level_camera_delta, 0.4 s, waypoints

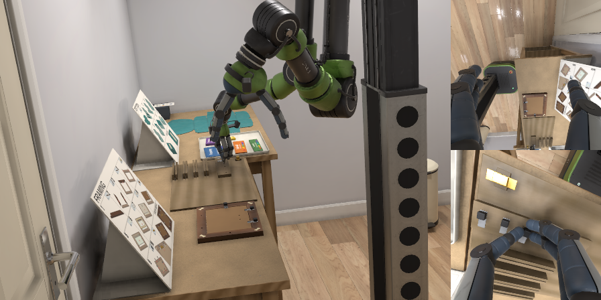R -73 654 2158, 4 100 0, 50 -2 -87, 5, tips 0 -12 145, 12 9 145, -12 12 146. L 18 310 1176, -2 100 -2, -100 -2 8, 126, tips 0 75 145, 12 -74 147, -12 -74 147. Base. Camera 1502, -3 28 96, 99 11 0

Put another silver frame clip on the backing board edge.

R499489497500501501495t500503499i500499500m500495499 L500500500500500500500 B500500500
